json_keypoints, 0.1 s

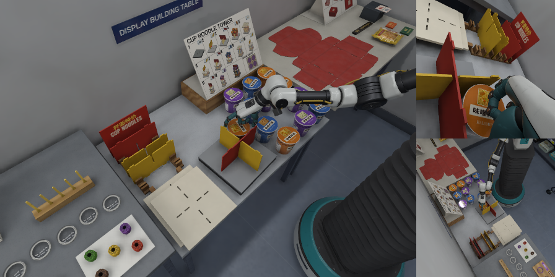R 569 -442 144, 0 0 -100, 100 -9 0, 61, tips 12 4 124, 20 35 72, 4 125 121, -10 40 66, -22 39 60. Base. Camera 858 198 975, -12 -59 -80, -98 21 0
{"arm": {"points": [568.4, -441.9, 264.2, 528.7, -438.4, 144.1, 609.0, -445.7, 144.3], "thumb": [12.1, 4.4, 123.9], "index": [19.8, 35.3, 72.0], "middle": [4.1, 125.0, 121.0], "ring": [-9.7, 40.5, 65.6], "little": [-21.5, 39.4, 59.5]}, "base": [0.0, 0.0, 0.000]}

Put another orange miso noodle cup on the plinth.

{"arm": {"points": [550.6, -446.9, 286.0, 510.7, -443.0, 165.9, 591.0, -451.0, 166.1], "thumb": [11.9, 3.7, 124.2], "index": [19.9, 34.9, 71.6], "middle": [3.9, 125.7, 121.5], "ring": [-9.7, 40.5, 65.7], "little": [-21.4, 39.1, 59.4]}, "base": [-0.1, -0.1, 0.000]}
